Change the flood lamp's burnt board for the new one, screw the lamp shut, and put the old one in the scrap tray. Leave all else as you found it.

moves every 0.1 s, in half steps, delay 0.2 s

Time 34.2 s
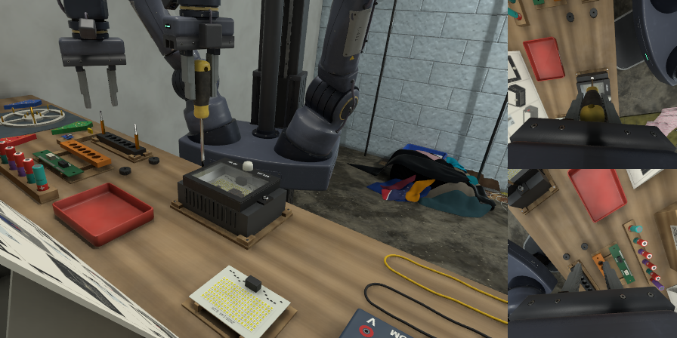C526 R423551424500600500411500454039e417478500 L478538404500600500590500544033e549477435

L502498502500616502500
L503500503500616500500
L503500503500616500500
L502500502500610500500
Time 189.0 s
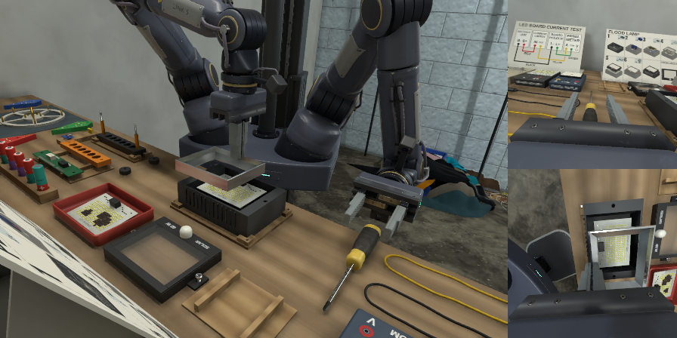C526 R498569403500600495439496421002e437493450 L547575361445506417417499555053e559496412

R500514502
hold
R498498502
hold
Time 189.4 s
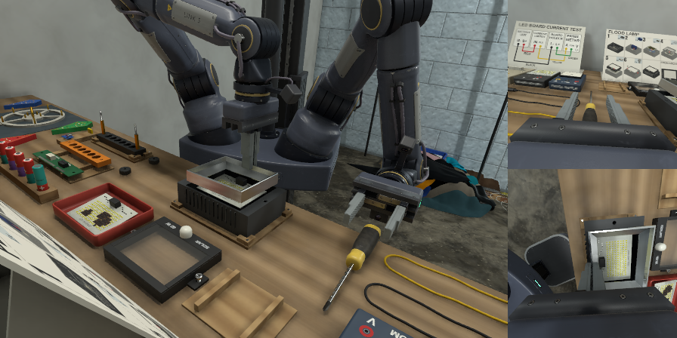C526 R500572401500600493439495421002e438495448 L547575361445506417417500555053e559496412

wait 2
R498500502
R498504502500502500500
R498508502
R498508502
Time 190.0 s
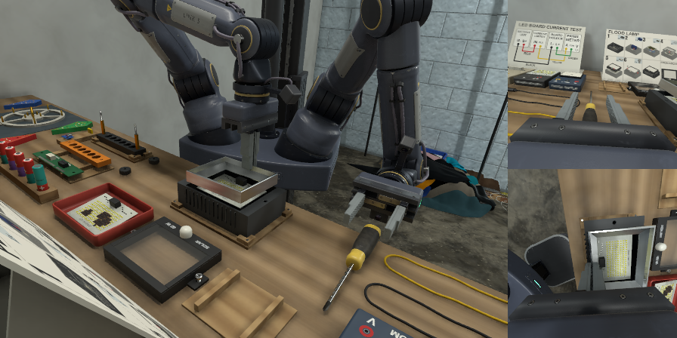C526 R500572401500600494439495421002e438495448 L547575361445506417417500555053e559496412

R499506504
R498502509
R498502509504500501500
R499502506508500500500
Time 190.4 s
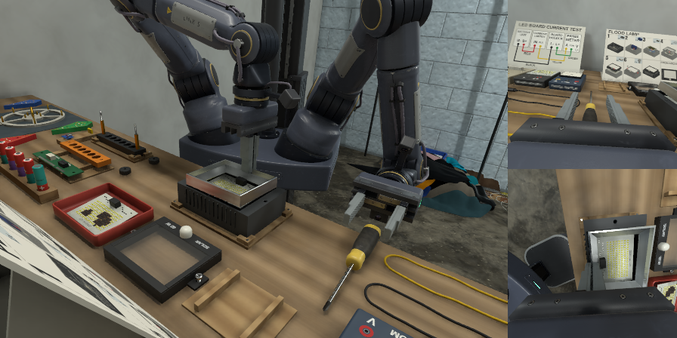C526 R500574402500600494439495421002e438495448 L547575361445506417417500555053e559496412

R498504502508500500500
R498506500508500500500
R498504500508502500500
R500502500
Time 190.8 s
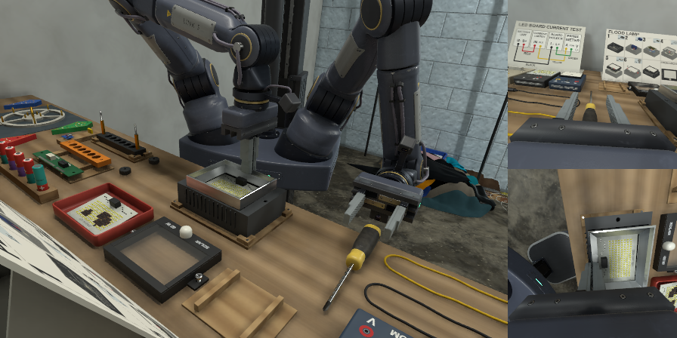C526 R500575402500600500439500421002e438497446 L547575361445506417417500555053e559496412

hold
R498502502
hold
hold
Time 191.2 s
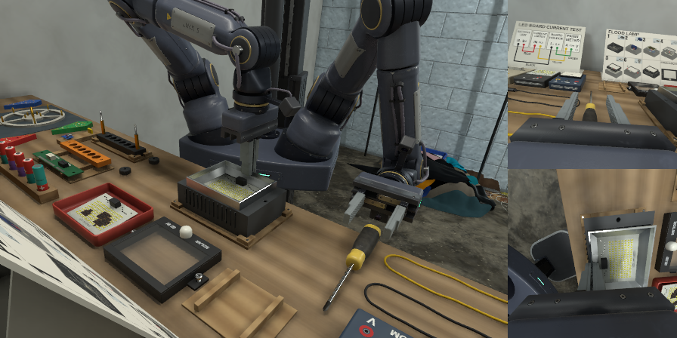C526 R500575402500600501438501421002e439498445 L547575361445506417417500555053e559496412

R498498502500500500500
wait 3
R500498502500500500515 L498514500
R500500502500500500514 L496530499
L498540498
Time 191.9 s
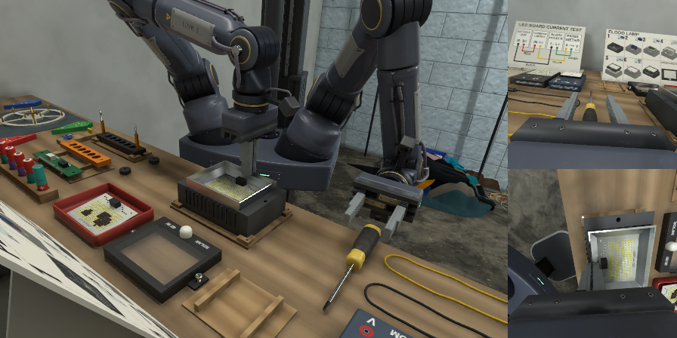C526 R500575402500600501438501421002e439498445 L547576361445506417417500555053e559497411

L498540500
R498498502 L498536502
R498496502 L498528502500500498460
R496484501 L498516502500500498460
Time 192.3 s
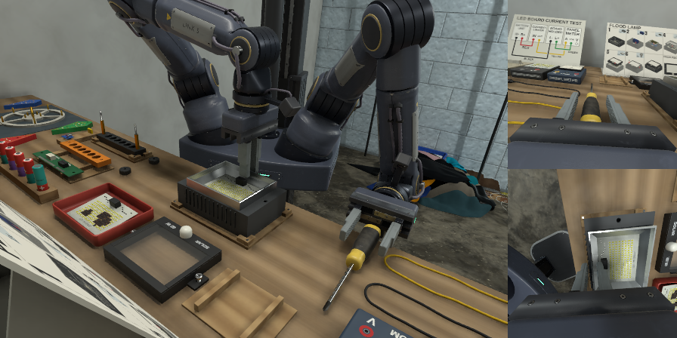C526 R500575402500600502438501421016e439498445 L547584361445506417417500555053e559506405

R495474497500500500503 L498506502500500500460
R486470483
R473472463498500500509
R456482440 L500498502500500500460
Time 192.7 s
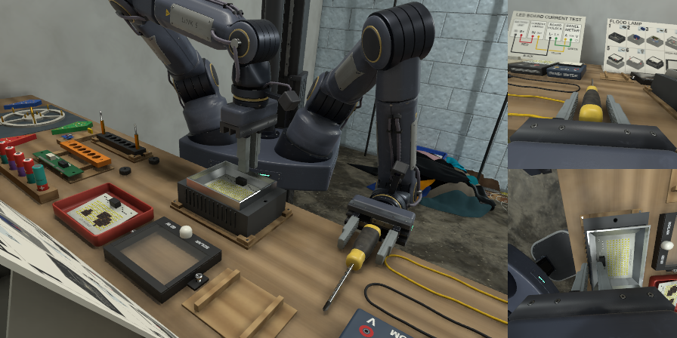C526 R499571400500600502438501421016e439497446 L547587361445506417417500555040e559509403

R444492422498498500507
R438500415
R440500415498500500507e501542467 L498498502
R440502415
